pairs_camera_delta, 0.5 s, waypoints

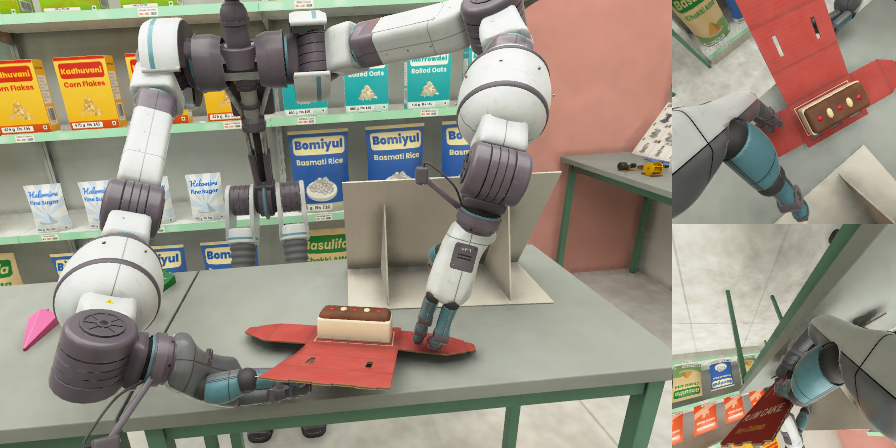R -55 215 564, 100 -7 -7, 9 49 87, 3, tips 21 46 153, 30 70 154, 6 70 154. L 166 132 727, -7 52 85, 24 -82 52, 119, tips 21 14 152, 30 -130 154, 6 -130 155. Base. Camera 463, -6 -94 -34

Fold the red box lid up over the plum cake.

R: position x=+0 y=+0 z=+0 grip=-1 thumb thumb_x=+0 thumb_y=+0 thumb_z=+0 index index_x=+0 index_y=+0 index_z=+0 middle middle_x=+0 middle_y=-1 middle_z=+0 | L: position x=+0 y=+12 z=+5 rotation rx=-0.1 ry=+0.0 rz=+0.0 middle middle_x=+0 middle_y=+0 middle_z=+0 | base forward=+0 left=+0 turn_left=+0.0
